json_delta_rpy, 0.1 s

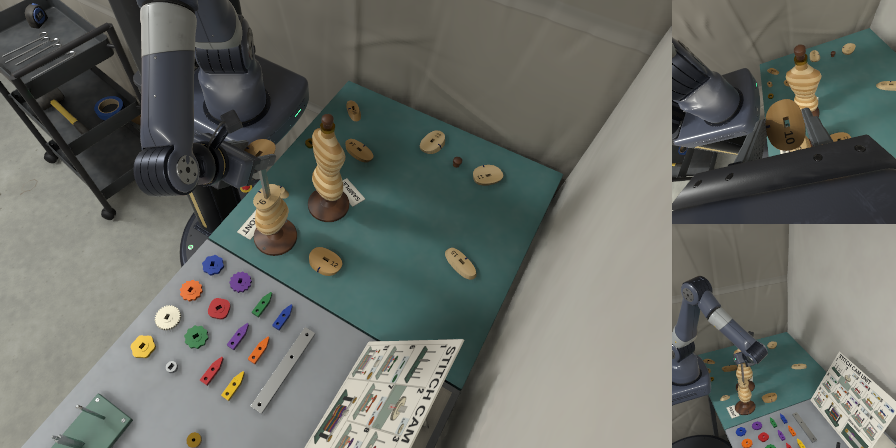R 298 -195 315, -2 79 -61, 100 3 0, 52. Base. Camera 727 -592 986, -28 44 -85, 84 55 1

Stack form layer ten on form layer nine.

{"arm": {"position": {"x": -0.3, "y": -0.1, "z": -1.5}, "grip": 0.42}}
